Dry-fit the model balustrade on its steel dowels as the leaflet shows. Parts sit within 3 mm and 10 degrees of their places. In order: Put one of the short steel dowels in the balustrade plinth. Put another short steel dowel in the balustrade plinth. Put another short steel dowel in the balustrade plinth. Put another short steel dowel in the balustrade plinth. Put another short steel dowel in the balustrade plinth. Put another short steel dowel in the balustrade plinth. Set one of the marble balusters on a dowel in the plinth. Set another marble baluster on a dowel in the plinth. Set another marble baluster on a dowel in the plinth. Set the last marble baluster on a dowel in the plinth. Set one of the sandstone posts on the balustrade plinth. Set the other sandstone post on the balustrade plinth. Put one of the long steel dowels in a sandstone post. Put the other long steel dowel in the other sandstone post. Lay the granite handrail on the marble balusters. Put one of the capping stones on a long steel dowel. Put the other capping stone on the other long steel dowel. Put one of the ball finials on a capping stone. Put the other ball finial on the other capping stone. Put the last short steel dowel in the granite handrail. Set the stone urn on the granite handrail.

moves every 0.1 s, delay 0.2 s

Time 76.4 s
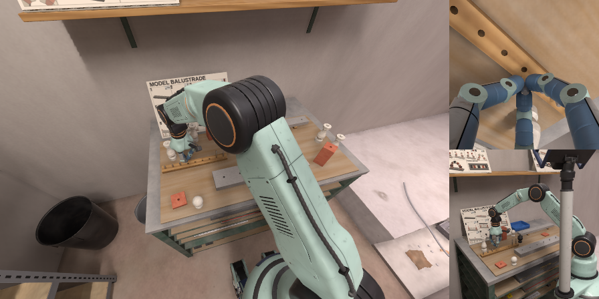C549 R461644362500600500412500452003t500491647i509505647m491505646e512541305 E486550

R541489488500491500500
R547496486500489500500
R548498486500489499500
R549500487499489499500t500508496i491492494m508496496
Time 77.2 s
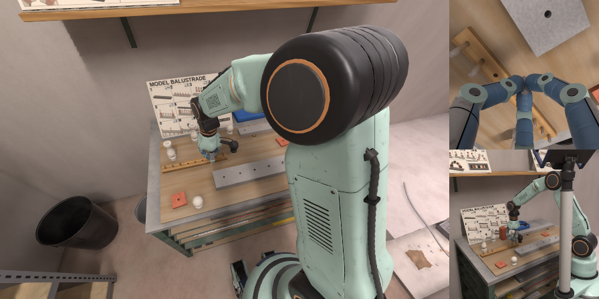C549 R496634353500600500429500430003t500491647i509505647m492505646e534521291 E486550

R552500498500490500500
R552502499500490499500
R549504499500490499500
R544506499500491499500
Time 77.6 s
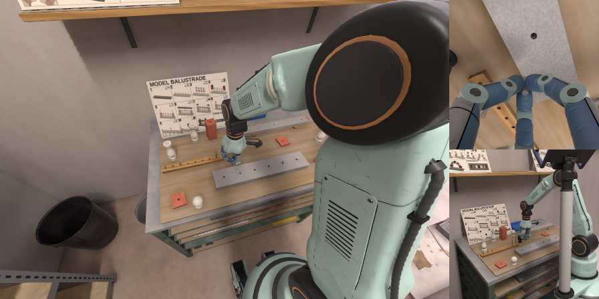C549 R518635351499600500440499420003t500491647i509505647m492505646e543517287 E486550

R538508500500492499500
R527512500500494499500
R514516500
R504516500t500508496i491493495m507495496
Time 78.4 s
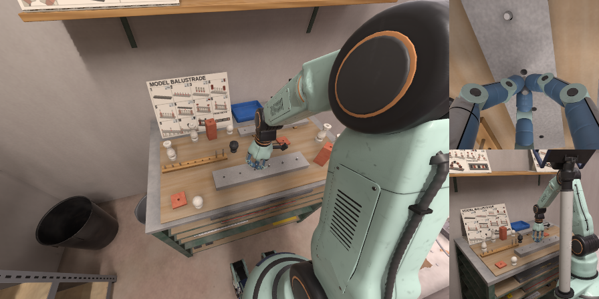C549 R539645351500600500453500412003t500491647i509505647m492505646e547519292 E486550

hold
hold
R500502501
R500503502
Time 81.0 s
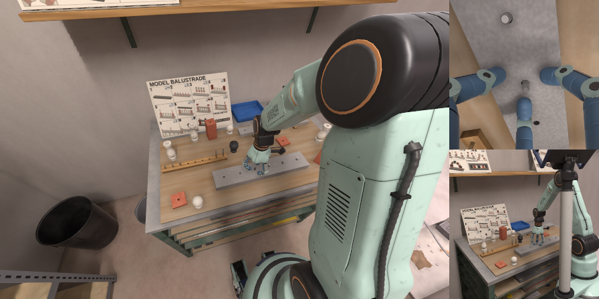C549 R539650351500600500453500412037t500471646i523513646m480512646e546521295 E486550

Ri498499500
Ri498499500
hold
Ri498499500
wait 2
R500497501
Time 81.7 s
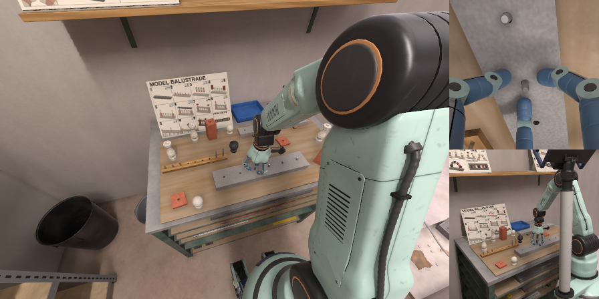C549 R539649351500600500453500412032t500476647i520512647m480512646e546521295 E486550

R500493500
R500485500i501500500
R499477500i501501500
R496471500
R490469500500501500500
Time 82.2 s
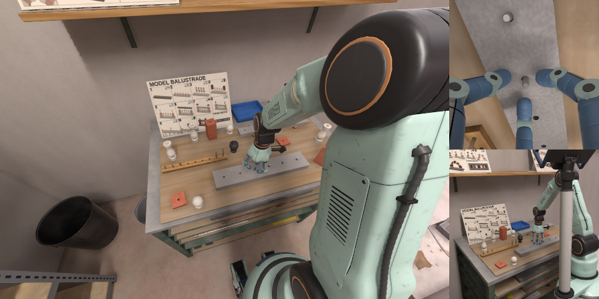C549 R539646351500600500453500412031t500476647i520511647m480512646e547520292 E486550

R476476500500503500500
R462485499500504500500
R453493498499505500500
R451498498499505500500
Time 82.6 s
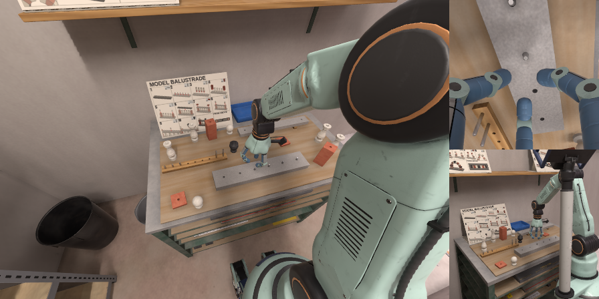C549 R533634351500600500451500413032t500476647i521512647m480512646e546516285 E486550

R450500499500505501500
R451501498500506501500
R452500499500506501500
R453500500500505501500
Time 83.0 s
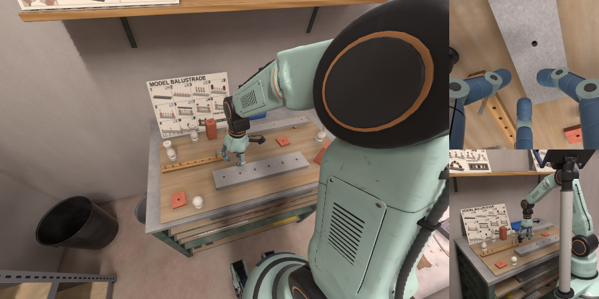C549 R510632350501600500443500418032t500476647i521512647m480512646e538518287 E486550

R452499500500505501500
R452500500500505501500
R453500499500505501500
R452500500500505501500
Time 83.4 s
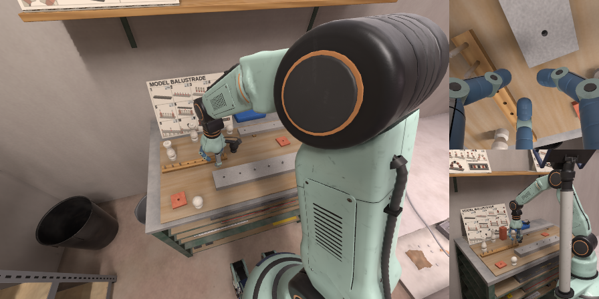C549 R489632350501600500437500422032t500476647i521512647m480512646e529523291 E486550

R452500502500505501500
R453501506500504501500
R452503510500503501500
R454505513
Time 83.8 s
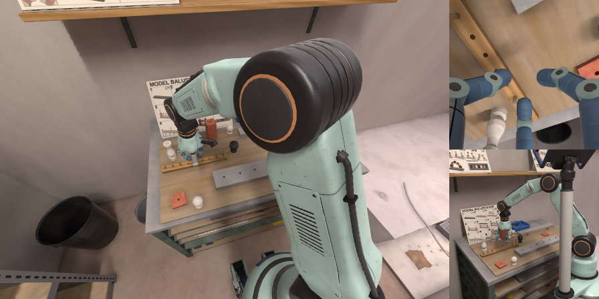C549 R471632350500600500432500427032t500476647i521512647m480512646e522527294 E486550

R457507513500501500500
R463510512
R475515508501501501500
R486520504
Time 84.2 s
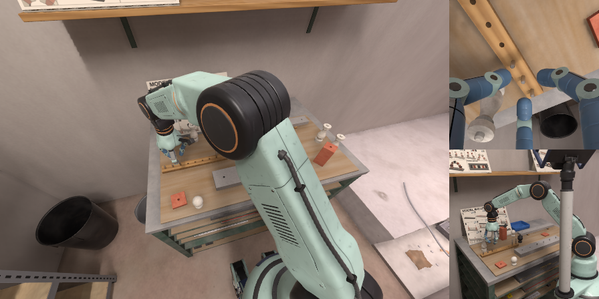C549 R449634356501600499429500429032t500476647i521512647m480512646e506542301 E486550

R495519501
R499518500
R500517500
R501517499
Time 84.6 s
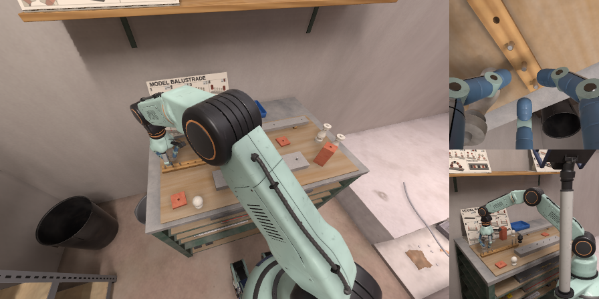C549 R443641358500600500429500430032t500476647i521512647m480512646e503547303 E486550

R500517499
R500516500
R500514501
R500510501
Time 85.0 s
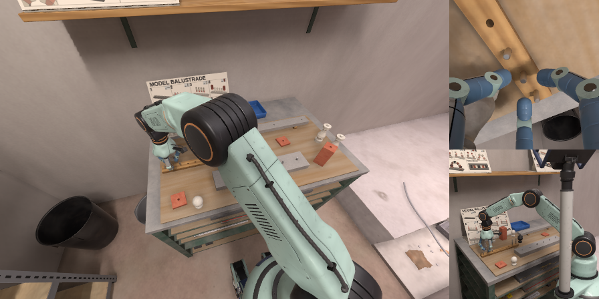C549 R443650357500600500429500430032t500476647i521512647m480512646e501550305 E486550

R500505500
hold
hold
R500500500t500505500i495497500m503498501
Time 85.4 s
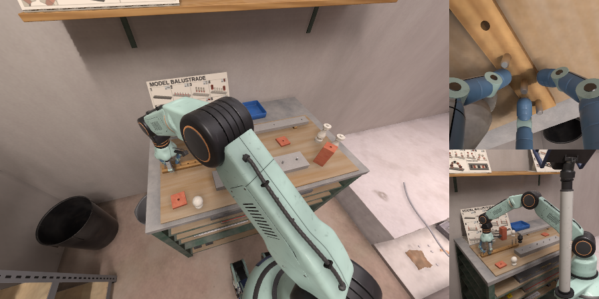C549 R443653358500600500429500430032t500476647i521512647m480512646e501551305 E486550

hold
Rt500505500i495497500m504498500
Rt500505500i495497500m505497500
Rt500505500i495497500m505497500
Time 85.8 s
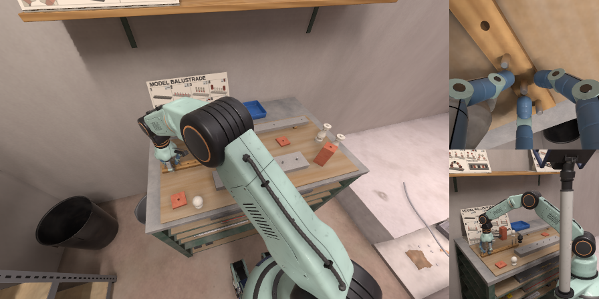C549 R443653358500600500429500430024t500481647i516510647m482511647e501551305 E486550

Rt500505500i495497500m505497500
Rt500505500i495497500m505497500
Rt500505500i495497500m505497500
Rt500505500i495497500m505497500
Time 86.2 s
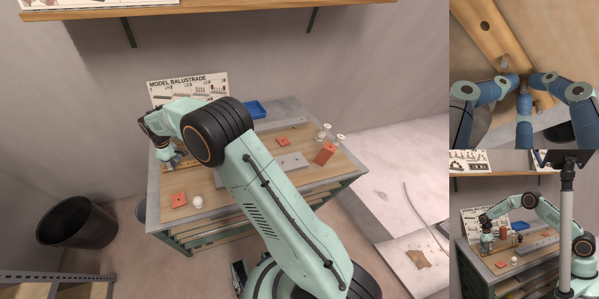C549 R443653358500600500429500430013t500486647i512507647m487508647e501551305 E486550

Rt500506499i494496499m505497499
R500501500t500501499i497498498m502499499
Rt500504497i493496495m506496496
Rt500507496i489493493m510494494
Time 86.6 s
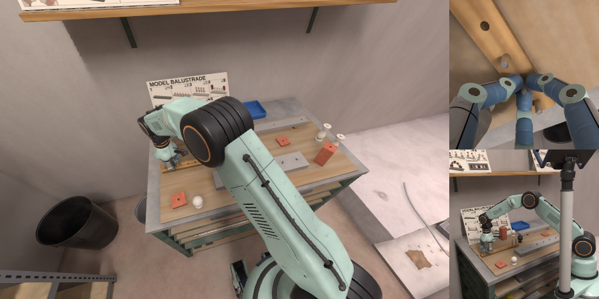C549 R443653358500600500429500430005t500490647i509506648m491506648e501551306 E486550

Rt500509495i488493493m511493493
Rm511494494
hold
hold
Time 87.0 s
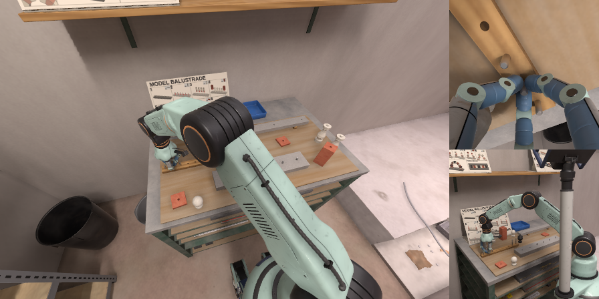C549 R443653358500600500429500430003t500490646i508505647m491505647e501551305 E486550

Rt500508496
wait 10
R500497500
R500493501
R500489501
R500487500
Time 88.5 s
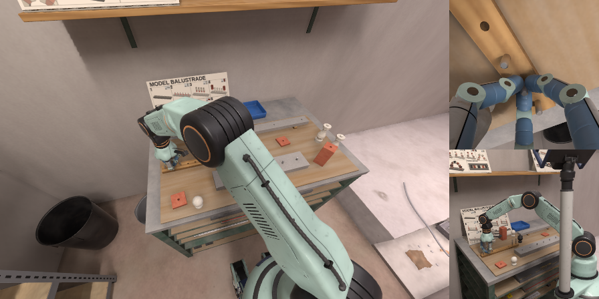C549 R444653358500600500429500430003t500491646i508505647m491505647e501551305 E486550

R500483499
R500479499
R502473499
R506470498
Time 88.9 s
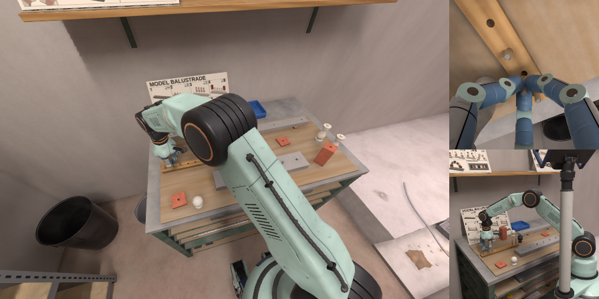C549 R443646358500600500429500430003t500491646i508505647m491505647e503547304 E486550

R519474492499499500500
R532483485499497500500
R540490481500496500500
R544494481500496499500i490493494m511493493
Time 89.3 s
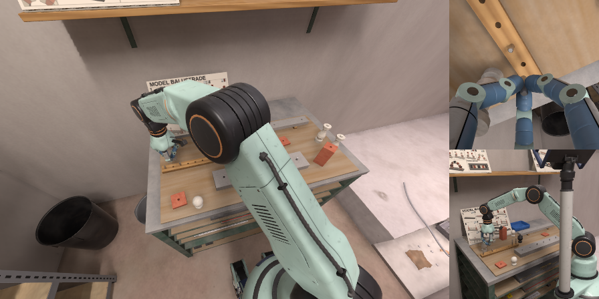C549 R449635355500600500430500429003t500491646i508505647m491505647e510537299 E486550

R547497485500495499500
R547499491499493499500
R547501496499492499500
R547502498500492499500
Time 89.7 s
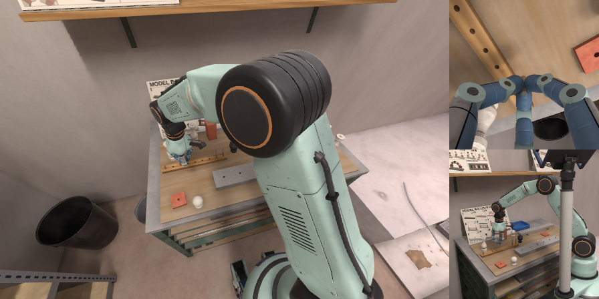C549 R466633348499600501434500425003t500491646i508505647m492505647e519528294 E486550

R548503500500491500500
R547504501500491500500
R547504501500491499500
R547504500500491499500
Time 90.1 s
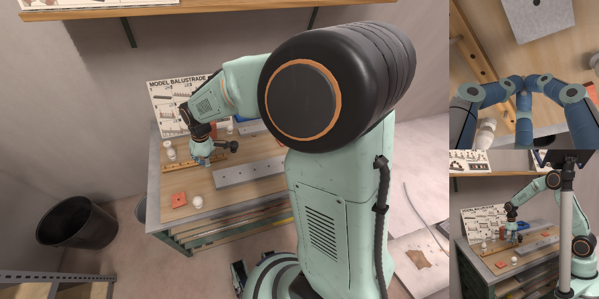C549 R487633347499600500444500417003t500490646i508504647m492505646e530522290 E486550

R546503500500491499500
R545503500500491499500
R540506499500492499500
R532509499500494499500
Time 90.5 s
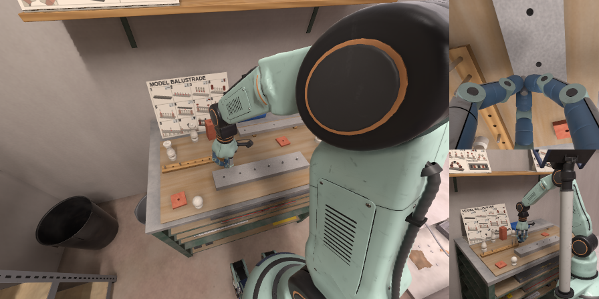C549 R509635347499600500458500409003t500490646i508504647m492505646e540518286 E486550

R520513499500496499500
R510516499
R503515499
R500513500
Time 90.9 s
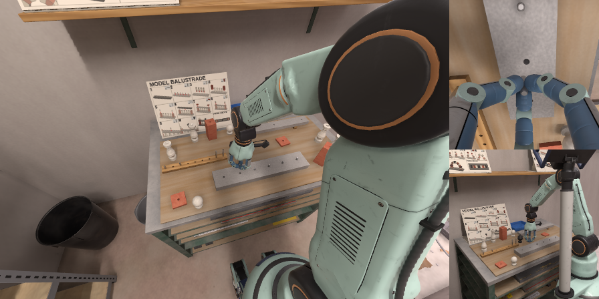C549 R521640347500600500465500406003t500490646i508504647m492505646e542518288 E486550

R499511499
R499508499
R500504500
hold
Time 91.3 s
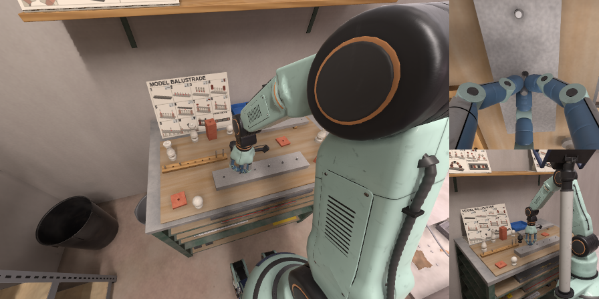C549 R522645346500600500465500406003t500490646i508504647m492505646e541519290 E486550

hold
hold
R500501499
R500503499
R501504499
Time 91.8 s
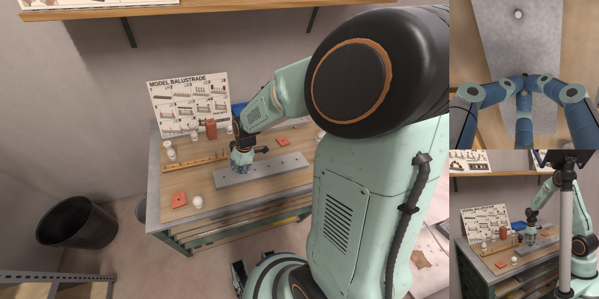C549 R522646346500600500465500406003t500490646i508504647m492505646e541520291 E486550

R501504499
R500505499
R499505500
R500505501
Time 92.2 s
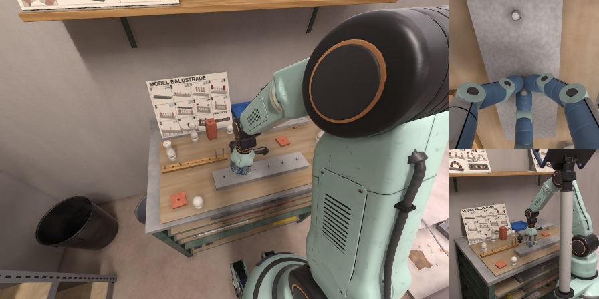C549 R522648346500600500465500406003t500490646i508504647m492505646e541520292 E486550

R500504501
hold
R500501500
hold
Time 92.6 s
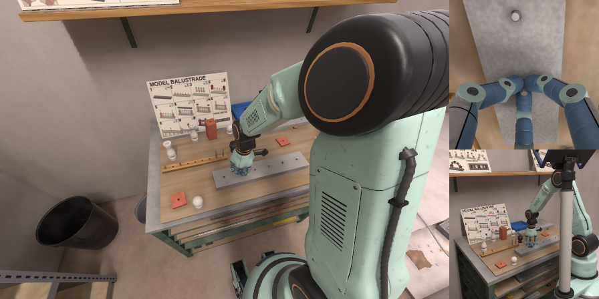C549 R522649346500600500465500406003t500490646i508504647m492505646e540521293 E486550

hold
Rt500504498i495497497m505497497
Rt500501500i499500500m501500500
Rt500498500i502501500m498501500
Rt500496500i504502500m496502500
Rt500489500i511506500m491505500
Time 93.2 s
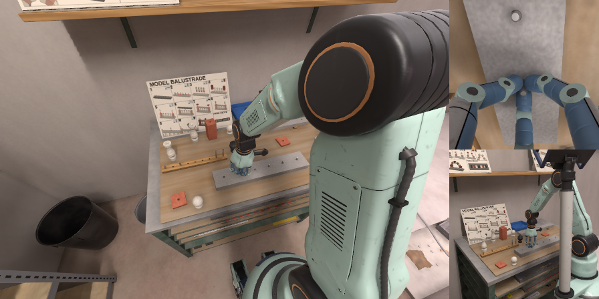C549 R522649346500600500465500406004t500489647i508505647m491505647e540521293 E486550

Rt500484500i515509500m487508500
Rt500484500i515509500m486508500
Rt500488499i512507499m489507499
Rm493505500
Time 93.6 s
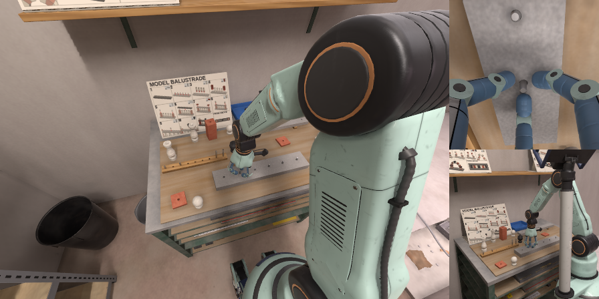C549 R522650346500600500465500406027t500477646i518510646m482510646e540521293 E486550

Rt500501500i499500500m501500500
Rt500508499i491495498m509495498
Rt500512498i486492497m513492497
hold
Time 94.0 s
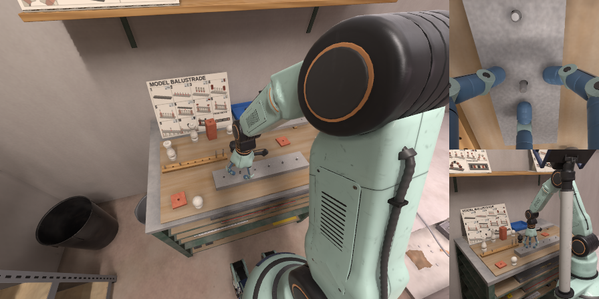C549 R522650346500600500465500406039t500472646i524514645m477514646e540521293 E486550

hold
Rt500496502i504502502m496502502
Rt500495503i507504504m493504504
hold
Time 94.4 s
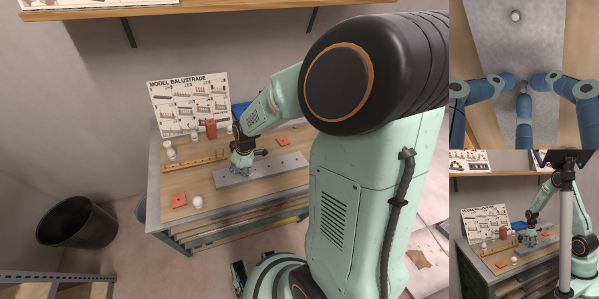C549 R522650346500600500465500406017t500481644i513508643m487508643e540521293 E486550

hold
Rm497502501
hold
Ri502501500m497502500
R500499500
R500495500m497502500
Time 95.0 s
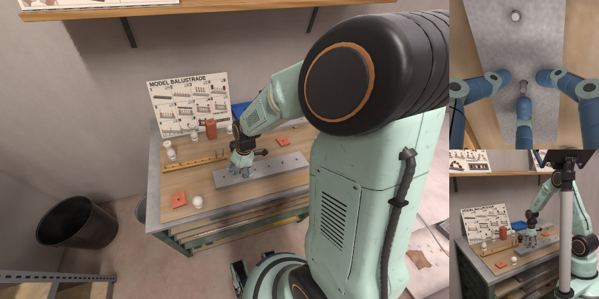C549 R522650346500600500465500406030t500476647i520511646m481511646e540521293 E486550

R500487500m499500500
R500478500m501500500
R497471500m501499500
R492467501
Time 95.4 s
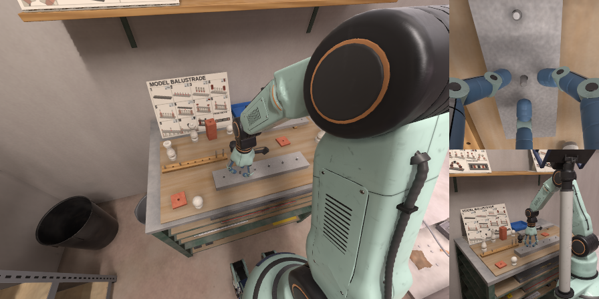C549 R522646346500600500465500406033t500476647i521512646m478513646e541520291 E486550

R479472502499499500500i499500500
R463483503
R452493504500499500500
R449497505500499500500
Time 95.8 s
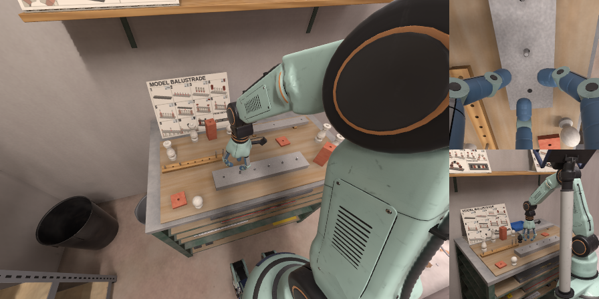C549 R513633347500600500466500406032t500476647i521512646m479512646e541517285 E486550

R449498505
R449499504500499501500
R449501504
R449502506500499501500
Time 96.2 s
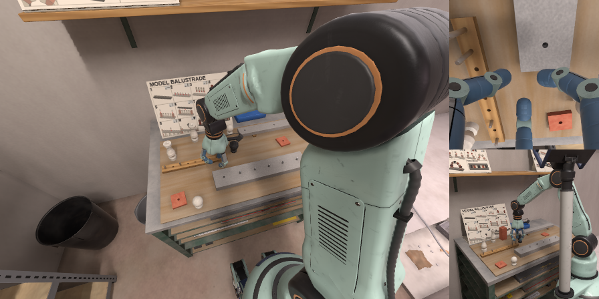C549 R491632349501600500467500406032t500476647i520512646m479512646e532521289 E486550

R450502511
R451503515500499501500
R452504517
R455505518
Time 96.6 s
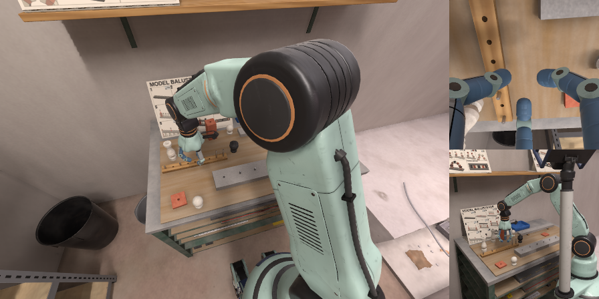C549 R472632352501600500468500405032t500476647i520512646m479512646e523527294 E486550

R465509515
R477517510
R488521505
R495521502
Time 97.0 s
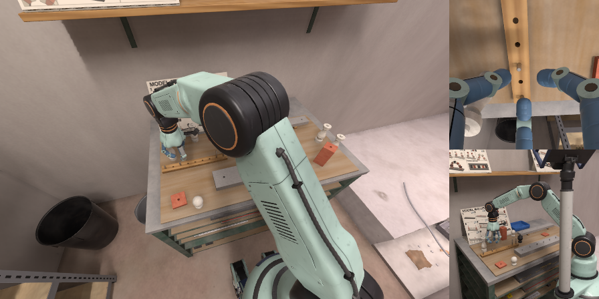C549 R454636359501600499469500405032t500476647i520512646m479512646e511538301 E486550

R499519501
R501518500
R501518500
R500517500
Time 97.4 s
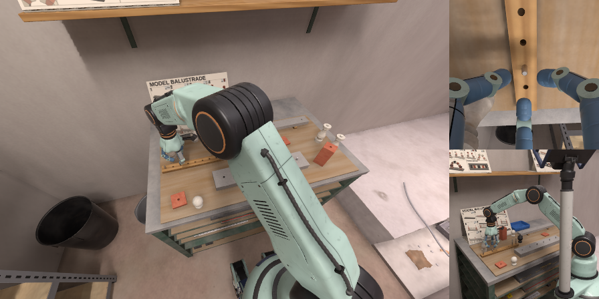C549 R452644360500600500469500405032t500476647i520512646m479512646e507544304 E486550

R500515500
R500513500
R500508500
R500503500
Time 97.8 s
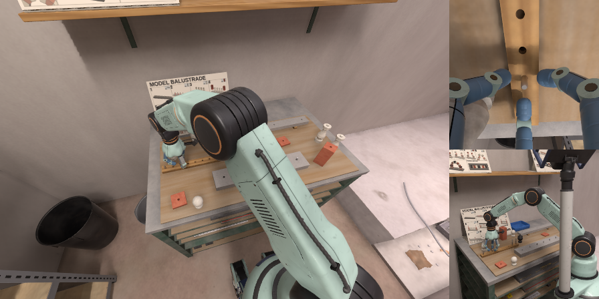C549 R452652360500600500469500405032t500476647i520512646m479512646e506547306 E486550

hold
hold
Rt500505500i496497500m504498500
hold
Rt500505500m504498500
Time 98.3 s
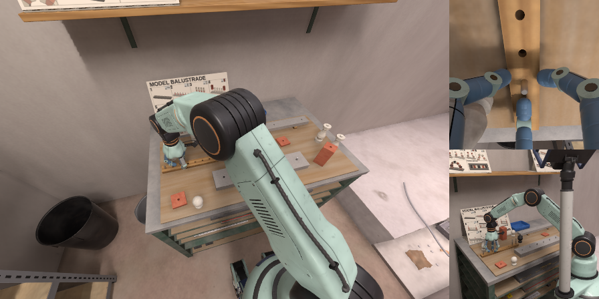C549 R452653360500600500469500405031t500477647i520512646m479512646e505547306 E486550

Rt500505500i496498500m504498500
Rt500505500i496498500m504498500
Rt500505500i496498500m504498500
Rt500505500i496498500m504498500
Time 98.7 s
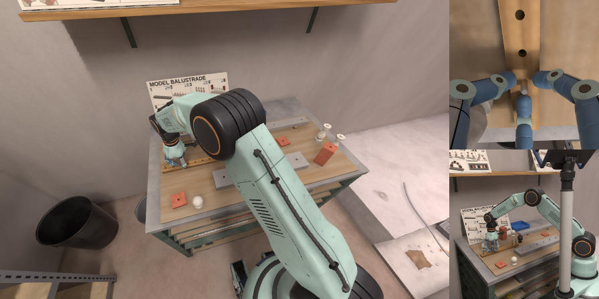C549 R452653360500600500469500405020t500483647i516509646m484509646e505547306 E486550

Rt500505500i496498500m504498500
Rt500505500i496498500m504498500
Rt500505500i496497500m504497500
Rt500505500i496497500m504497500
